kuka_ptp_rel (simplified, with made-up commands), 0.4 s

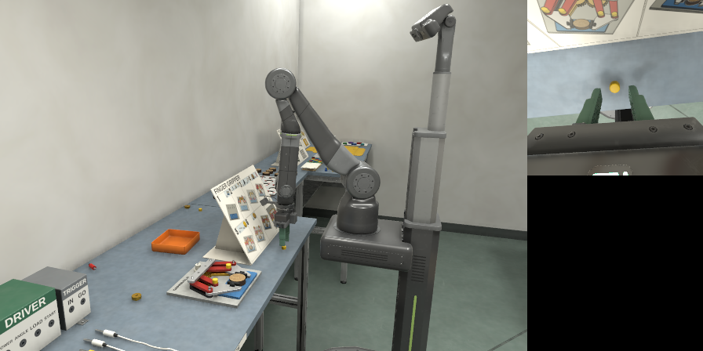R joints -19 48 129 1 4 20, 324 22 35, 0 0 -100, -4 -100 0, 39. Torso joints 534. Base. Camera -53 1395 644, 31 -92 -24, -95 -32 0

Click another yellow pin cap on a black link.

PTP_REL {A1 -0.12, A2 3.61, A3 -0.87, A4 2.17, A5 -2.71, A6 -1.80}
